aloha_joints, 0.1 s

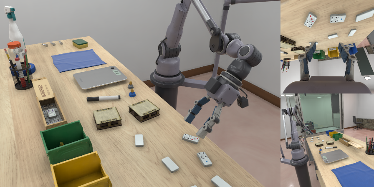R joints -36 24 118 -37 88 99, 480 173 99, 38 -47 -80, 86 50 12, 72. Camera 1057 182 529, -83 -25 -51, -29 96 0
[-0.629, 0.422, 2.066, -0.646, 1.535, 1.727, 0.68]

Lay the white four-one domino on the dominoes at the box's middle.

[-0.651, 0.596, 2.036, -0.644, 1.626, 1.664, 0.68]
